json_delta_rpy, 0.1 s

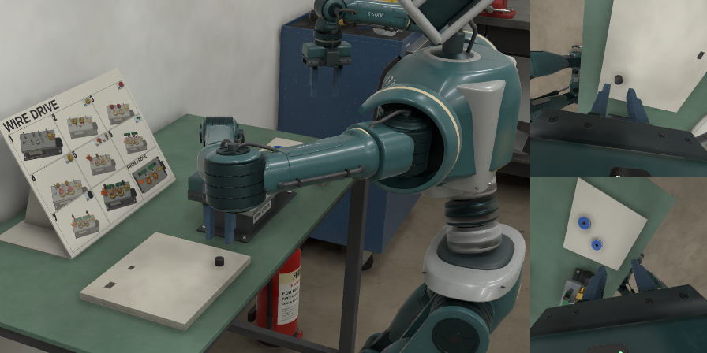R 387 -332 187, 0 0 -100, -77 -64 0, 45. L 382 233 65, 0 0 -100, 100 2 0, 30. Base. Camera -234 1415 791, 37 -83 -41, -91 -42 3

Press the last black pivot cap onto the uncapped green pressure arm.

{"left": {"position": {"x": 0.0, "y": 0.4, "z": -5.1}}}
